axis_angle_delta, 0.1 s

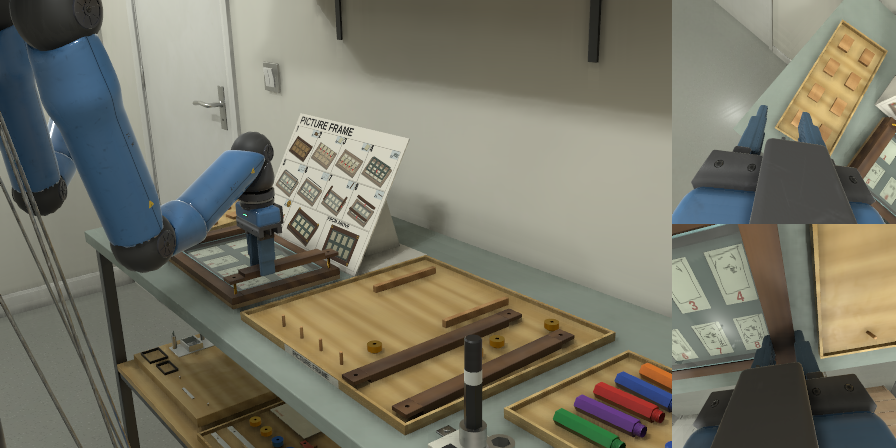R 442 -19 918, 0 0 -100, -2 -100 0, 30. L 393 576 1034, 49 29 -82, 51 -86 0, 46. Base. Camera -209 -1311 1470, 51 80 -31, 83 -55 -5

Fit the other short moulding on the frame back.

right position: 0.1 0.1 -0.3; rotation: 0.13 -0.99 0.08 0.1; gripper: 0.0
left position: 0.0 0.0 0.0
base: 0.0 0.0 0.0
